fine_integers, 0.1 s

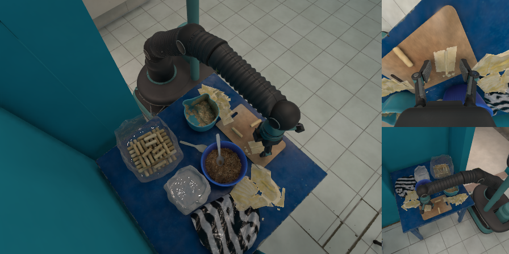R 88 694 30, 0 0 -100, 51 86 0, 64. Camera 422 738 764, -24 -33 -91, -76 65 -4
8780,69407,3020,-8220,-30302,-7,6400

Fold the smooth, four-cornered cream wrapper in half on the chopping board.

8788,69402,3027,-8220,-30297,-32,6766
